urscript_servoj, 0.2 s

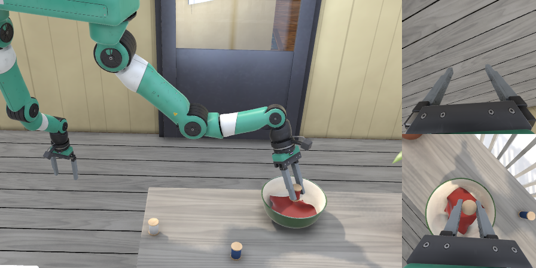R joints 76 39 67 160 85 41, 47 -739 720, -24 -41 -88, -87 50 1, 30. L joints 0 5 48 0 -53 0, 229 199 406, 0 0 -100, 0 100 0, 80. Torso joints 120. Base. Camera -1071 -772 1644, 80 24 -56, 30 -95 2
servoj([1.3332, 0.6802, 1.1699, 2.7998, 1.4849, 0.7230]) # right
rq_move(158) # right
servoj([0.0015, 0.0916, 0.8334, 0.0022, -0.9244, -0.0025]) # left
rq_move(0) # left
set_torso([0.120])
set_base([0.000, 0.000, 0.0000])

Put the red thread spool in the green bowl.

servoj([1.3336, 0.7060, 1.0040, 2.8118, 1.3345, 0.7422]) # right
rq_move(255) # right
servoj([-0.0007, 0.0920, 0.8330, -0.0003, -0.9247, 0.0012]) # left
